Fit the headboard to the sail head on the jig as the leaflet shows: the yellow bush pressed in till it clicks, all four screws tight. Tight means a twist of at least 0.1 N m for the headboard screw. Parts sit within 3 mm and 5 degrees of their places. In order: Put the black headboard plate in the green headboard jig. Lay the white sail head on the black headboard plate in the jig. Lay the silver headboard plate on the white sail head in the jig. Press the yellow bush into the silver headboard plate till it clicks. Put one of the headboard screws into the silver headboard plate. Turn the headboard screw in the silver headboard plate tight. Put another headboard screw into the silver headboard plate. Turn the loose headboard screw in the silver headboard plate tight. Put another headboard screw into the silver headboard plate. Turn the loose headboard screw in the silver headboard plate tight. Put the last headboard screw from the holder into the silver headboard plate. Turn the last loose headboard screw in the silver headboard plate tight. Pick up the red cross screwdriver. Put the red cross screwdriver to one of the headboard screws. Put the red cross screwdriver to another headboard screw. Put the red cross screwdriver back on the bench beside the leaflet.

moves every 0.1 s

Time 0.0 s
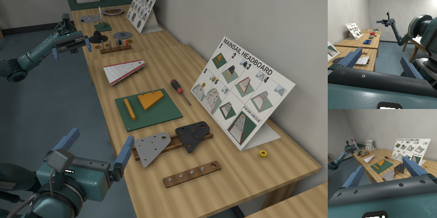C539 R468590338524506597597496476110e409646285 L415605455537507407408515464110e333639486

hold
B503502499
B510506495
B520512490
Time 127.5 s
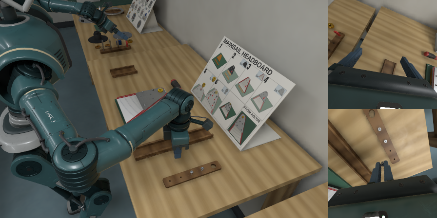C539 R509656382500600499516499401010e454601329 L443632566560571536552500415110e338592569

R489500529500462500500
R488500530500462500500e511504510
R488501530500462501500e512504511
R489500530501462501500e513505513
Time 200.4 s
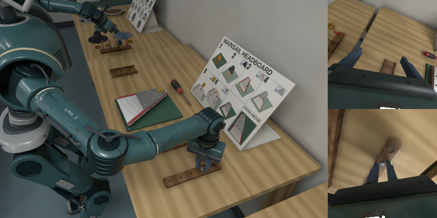C539 R531673380500600500590500456022e466608342 L443632566560571536552500415110e338592569

R500504500500501499500
R501501501500500499478
hold
R500500500
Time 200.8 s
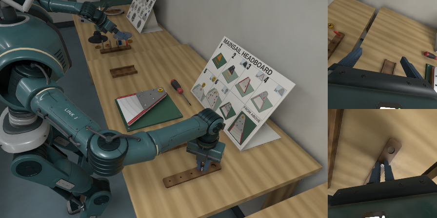C539 R531674380501600500590499456010e466609342 L443632566560571536552500415110e338592569

hold
hold
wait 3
R500489500
R500478500
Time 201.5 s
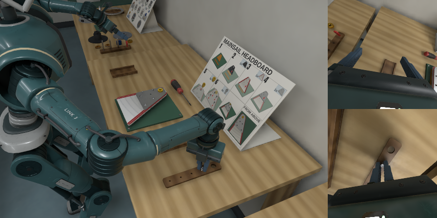C539 R531672380501600500590499456010e466608342 L443632566560571536552500415110e338592569

R499469501500499500500
R498466504500497500500
R495472511500491500500
R491483519500483500500
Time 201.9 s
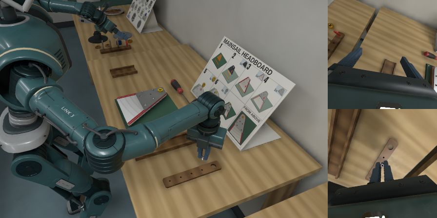C539 R530659382501600500593499463010e466604341 L443632566560571536552500415110e338592569

R488492527500475501500
R485498534500470501500
R482500539500466500500
R481500541500463500500
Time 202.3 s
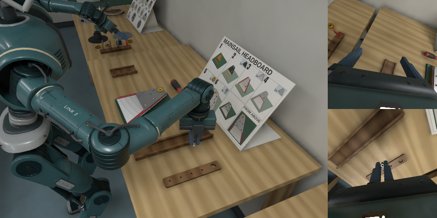C539 R523657396501600500600499506010e469605344 L443632566560571536552500415110e338592569

R480500541500462500500
R480500542500463500500
R481500542500463500500
R481500542501462500500
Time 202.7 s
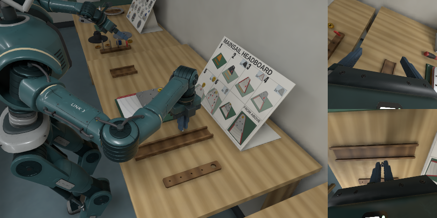C539 R515657415501600500580500560010e473607352 L443632566560571536552500415110e338592569

R481500542501462501500
R481500542500463500500
R480500542500463500500
R480500542500463500500
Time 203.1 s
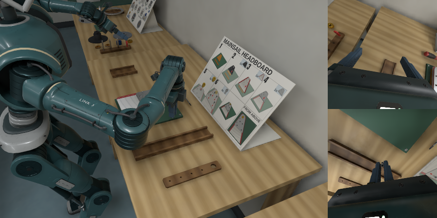C539 R506657433500600500535500594010e478608363 L443632566560571536552500415110e338592569

R481500542501462500500
R481500542501462500500
R481500542500463500500
R481500542500463500500
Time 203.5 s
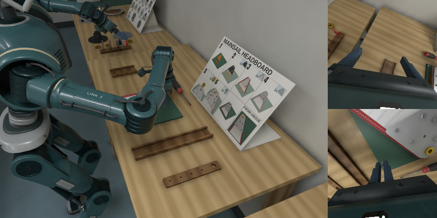C539 R497657452500600500477500597010e482609378 L443632566560571536552500415110e338592569

R481499542501463500500
R481500541501463500500
R482500539501465500500
R483501536500467500500
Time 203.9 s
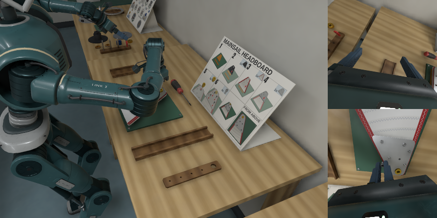C539 R489657470500600500429499570010e483608395 L443632566560571536552500415110e338592569

R486503531500472499500
R489507525501478499500
R493511516501486500500
R496514508500492501500
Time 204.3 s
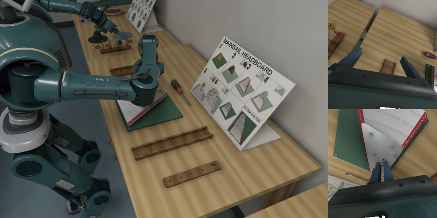C539 R484659481500600500410500543010e482608405 L443632566560571536552500415110e338592569

R498510503500497500500
R499503501
hold
hold
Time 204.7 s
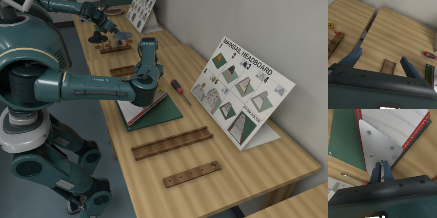C539 R483662482500600500408500540010e481609406 L443632566560571536552500415110e338592569

R500501500
R500503500
R500505500
R501506500
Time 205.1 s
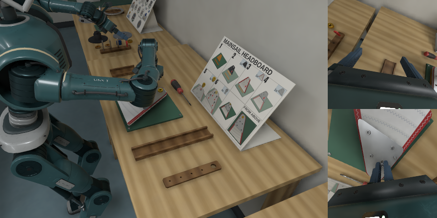C539 R483663482500600500408500540010e481610406 L443632566560571536552500415110e338592569

R500506500
R500506500
R500505500
R500505500
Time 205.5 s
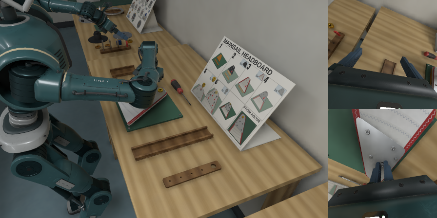C539 R483666482500600500408500540010e481611406 L443632566560571536552500415110e338592569

R500506500
R500506500
R500500500
hold
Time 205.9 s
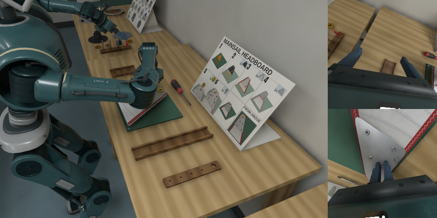C539 R483667482500600500408500540010e481612406 L443632566560571536552500415110e338592569

hold
hold
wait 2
R500500501500503500500
R500500501500517500500
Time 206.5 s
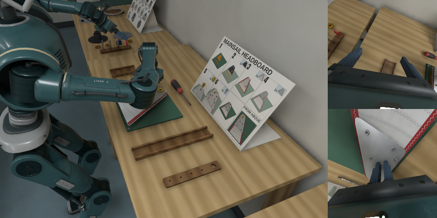C539 R483667482500600500409500542010e481612406 L443632566560571536552500415110e338592569

R500500501500534500500
R501500501500547500500
R501500501500555501500
R501500500500558501500
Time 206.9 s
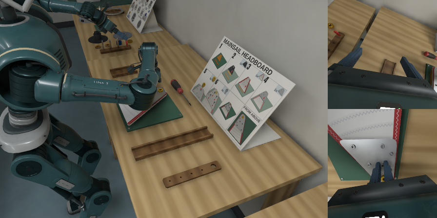C539 R483667482500600500453500589010e480614406 L443632566560571536552500415110e338592569

R501500500500559500500e497510500
R501500500499559500500
R501500500499559500500
R501500500500558500500
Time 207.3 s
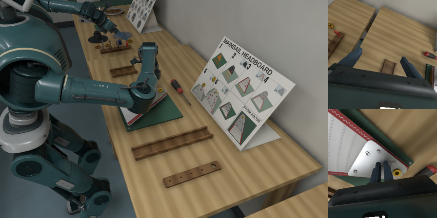C539 R483667482500600500540500592010e479618407 L443632566560571536552500415110e338592569

R501500500500558500500e496510501
R501500499499559500500
R501500499499559500500
R501500499499558501500e494512502
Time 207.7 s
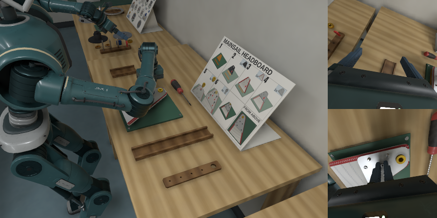C539 R483667482500600501596500527010e477622407 L443632566560571536552499415110e338592569

R501500499499558501500
R501500499499559500500
R501500499499559500500e499503500
R500500499499558500500
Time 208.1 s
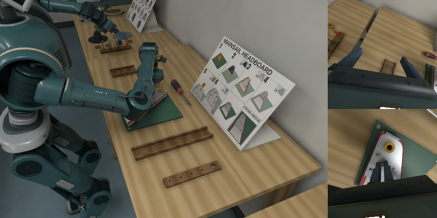C539 R483667482500600501581501442010e475626408 L443632566560571536552499415110e338592569

R500500499499558500500e500499499
R500500499499558500500
R500500499499558500500e501498499
R500500500499559501500
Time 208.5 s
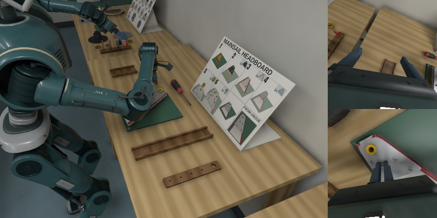C539 R483667482500600500507500400010e475626408 L443632566560571536552500415110e338592569

R500500500500559501500e501499500
R500500500500558500500
R500500500499557500500
R500500500499551501500
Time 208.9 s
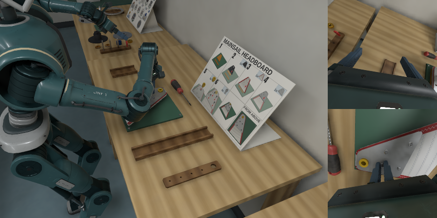C539 R483667482500600500427500432010e474628408 L443632566560571536552500415110e338592569

R500500500500539500514
R500500500500507500506
R500500501500474500500
R501500501500454500500
